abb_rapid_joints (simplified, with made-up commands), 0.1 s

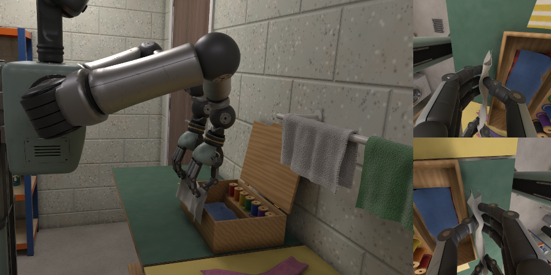R joints 114 22 -116 104 -68 33 -8, 453 -82 160, -26 6 -96, -97 1 26, 0, tips 0 -12 144, 23 2 146, 0 5 147, -23 2 146. L joints 116 20 -118 102 -66 35 -11, 457 80 160, -27 -5 -96, 96 -3 -26, 0, tips 0 10 144, 23 -5 146, 0 -8 146, -23 -4 146. Torso joints 725. Base. Camera 104 -1037 527, 35 91 -20, 94 -35 6
T_ROB_R: MoveAbsJ [114.4,22.2,-115.5,103.8,-68.1,33.3,-8.5], v10, fine, tool0;
T_ROB_R: g_MoveTo 0.0;
T_ROB_R: Set_thumb [0.0,-12.4,144.3];
T_ROB_R: Set_index [23.0,1.7,145.9];
T_ROB_R: Set_middle [0.0,5.2,147.2];
T_ROB_R: Set_ring [-23.0,1.7,145.8];
T_ROB_L: MoveAbsJ [116.0,20.0,-118.3,102.3,-66.3,35.3,-10.7], v10, fine, tool0;
T_ROB_L: g_MoveTo 0.0;
T_ROB_L: Set_thumb [0.0,10.2,143.6];
T_ROB_L: Set_index [23.0,-5.4,145.6];
T_ROB_L: Set_middle [0.0,-7.5,146.4];
T_ROB_L: Set_ring [-23.0,-3.7,145.9];
Set_torso [725.0];
Set_base [0.0,0.0,0.0];

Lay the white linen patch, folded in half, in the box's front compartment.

T_ROB_R: MoveAbsJ [113.2,20.7,-117.2,99.2,-68.3,35.2,-12.4], v200, fine, tool0;
T_ROB_R: Set_thumb [0.0,-8.8,143.0];
T_ROB_R: Set_index [23.0,1.7,145.6];
T_ROB_R: Set_middle [0.0,1.2,145.8];
T_ROB_R: Set_ring [-23.0,2.0,145.6];
T_ROB_L: MoveAbsJ [114.7,18.3,-119.7,97.7,-66.3,37.1,-13.8], v200, fine, tool0;
T_ROB_L: g_MoveTo 0.2;
T_ROB_L: Set_thumb [0.0,7.4,142.6];
T_ROB_L: Set_index [23.0,-5.2,145.5];
T_ROB_L: Set_middle [0.0,-4.6,145.4];
T_ROB_L: Set_ring [-23.0,-3.8,145.8];
Set_base [-0.1,0.0,0.0];
